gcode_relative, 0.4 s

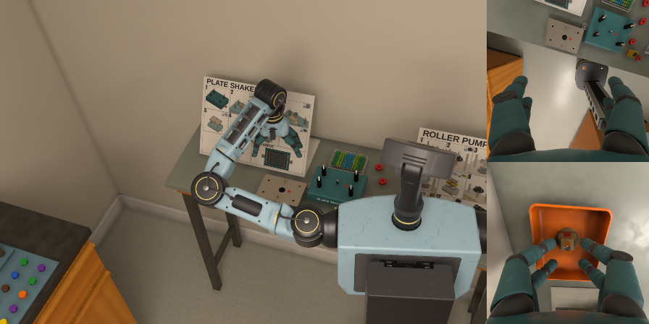R 420 -594 31, 0 -1 -100, -98 20 0, 33, tips 19 -24 131, 19 25 131, -19 24 131, -19 -24 131. L 379 345 345, 0 0 -100, 0 -100 0, 112, tips 19 66 131, 19 -66 131, -19 -66 131, -19 66 131. Base. Camera -787 138 1638, 64 17 -75, 12 -98 -12

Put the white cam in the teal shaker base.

T1 G91 G1 X-27.7 Y4.8 Z30.4 A0.0 B0.0 C20.3 S33.2
